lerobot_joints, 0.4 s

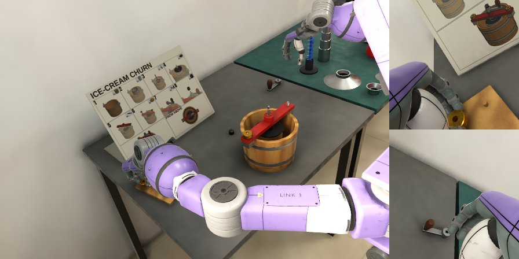R joints 136 47 -77 84 -115 86 -131, 661 -269 961, 0 0 -100, 97 -26 0, 47, tips 15 16 124, 24 77 125, 7 78 125, -10 40 66. L joints 126 49 -92 55 77 -53 23, 720 415 806, 0 0 -100, -98 -21 0, 19, tips 15 -30 123, 24 -64 125, 6 -64 125, -10 -41 57. Torso joints 250. Base. Camera -19 678 1557, 66 -44 -61, -64 -76 -14
{"right_j1.pos": 135.5, "right_j2.pos": 47.3, "right_j3.pos": -77.3, "right_j4.pos": 84.4, "right_j5.pos": -114.8, "right_j6.pos": 85.9, "right_j7.pos": -130.5, "right_grip.pos": 49, "right_thumb_x.pos": 15.1, "right_thumb_y.pos": 15.7, "right_thumb_z.pos": 124.1, "right_index_x.pos": 24.1, "right_index_y.pos": 77.1, "right_index_z.pos": 125.0, "right_middle_x.pos": 6.6, "right_middle_y.pos": 77.8, "right_middle_z.pos": 125.2, "right_ring_x.pos": -10.2, "right_ring_y.pos": 40.1, "right_ring_z.pos": 66.0, "left_j1.pos": 126.0, "left_j2.pos": 48.8, "left_j3.pos": -91.6, "left_j4.pos": 54.5, "left_j5.pos": 77.5, "left_j6.pos": -52.6, "left_j7.pos": 22.8, "left_grip.pos": 20, "left_thumb_x.pos": 15.4, "left_thumb_y.pos": -30.0, "left_thumb_z.pos": 123.4, "left_index_x.pos": 23.7, "left_index_y.pos": -64.4, "left_index_z.pos": 125.0, "left_middle_x.pos": 5.6, "left_middle_y.pos": -64.4, "left_middle_z.pos": 124.6, "left_ring_x.pos": -10.1, "left_ring_y.pos": -41.4, "left_ring_z.pos": 57.3, "t1.pos": 249.6, "forward.pos": 0.0, "left.pos": 0.0, "turn_left.pos": 0.0}

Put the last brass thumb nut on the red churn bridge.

{"right_j1.pos": 135.5, "right_j2.pos": 47.3, "right_j3.pos": -77.3, "right_j4.pos": 84.4, "right_j5.pos": -114.8, "right_j6.pos": 85.9, "right_j7.pos": -130.5, "right_grip.pos": 49, "right_thumb_x.pos": 15.2, "right_thumb_y.pos": 15.8, "right_thumb_z.pos": 124.1, "right_index_x.pos": 24.1, "right_index_y.pos": 76.7, "right_index_z.pos": 124.9, "right_middle_x.pos": 6.6, "right_middle_y.pos": 77.9, "right_middle_z.pos": 125.2, "right_ring_x.pos": -10.2, "right_ring_y.pos": 40.1, "right_ring_z.pos": 66.1, "left_j1.pos": 127.6, "left_j2.pos": 48.9, "left_j3.pos": -90.8, "left_j4.pos": 54.6, "left_j5.pos": 77.5, "left_j6.pos": -54.8, "left_j7.pos": 22.2, "left_grip.pos": 5, "left_thumb_x.pos": 15.4, "left_thumb_y.pos": -47.3, "left_thumb_z.pos": 118.4, "left_index_x.pos": 22.1, "left_index_y.pos": -54.1, "left_index_z.pos": 122.0, "left_middle_x.pos": 6.1, "left_middle_y.pos": -55.6, "left_middle_z.pos": 121.7, "left_ring_x.pos": -10.1, "left_ring_y.pos": -42.2, "left_ring_z.pos": 55.7, "t1.pos": 249.6, "forward.pos": 0.2, "left.pos": 0.0, "turn_left.pos": 0.0}
